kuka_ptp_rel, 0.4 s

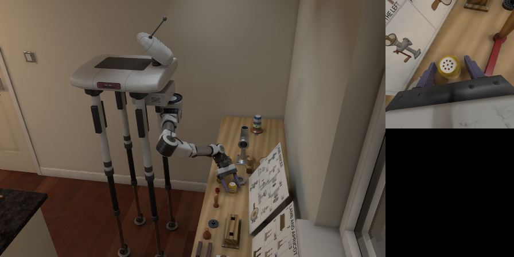R joints 83 95 -120 133 -155 83 118, 639 -246 28, 47 -58 -66, -78 -63 -1, 68. Torso joints 665. Base. Camera 760 -1635 1235, -20 84 -51, 98 22 -3

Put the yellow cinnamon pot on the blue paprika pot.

PTP_REL {A1 -0.04, A2 -0.05, A3 -0.05, A4 -0.08, A5 -0.06, A6 0.00, A7 0.00}
GRIP(27.8)
